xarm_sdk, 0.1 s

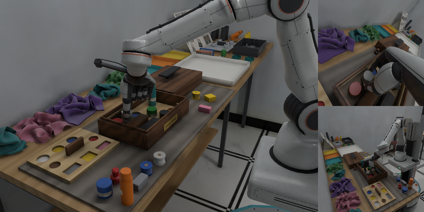R 642 122 67, 15 6 -99, 35 -94 0, 19, tips 21 38 176, 22 94 178, 10 64 89, -15 61 79, -31 60 72. Camera 150 904 536, 38 -81 -44, -90 -43 1
arm.set_servo_cartesian([642.4, 122.2, 67.2, -179.8, -9.0, 20.2])
arm.set_gripper_position(121)
arm.move_thumb(21.4, 38.0, 176.2)
arm.move_index(21.7, 93.7, 177.8)
arm.move_middle(9.6, 63.6, 89.1)
arm.move_ring(-14.6, 61.0, 79.2)
arm.move_little(-31.1, 59.8, 72.5)

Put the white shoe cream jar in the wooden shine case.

arm.set_servo_cartesian([642.2, 122.6, 65.6, -179.8, -9.0, 20.2])
arm.set_gripper_position(26)
arm.move_thumb(22.5, 47.0, 174.5)
arm.move_index(22.9, 85.1, 175.8)
arm.move_middle(9.6, 63.2, 89.3)
arm.move_ring(-14.6, 60.9, 79.0)
arm.move_little(-30.0, 58.9, 72.9)
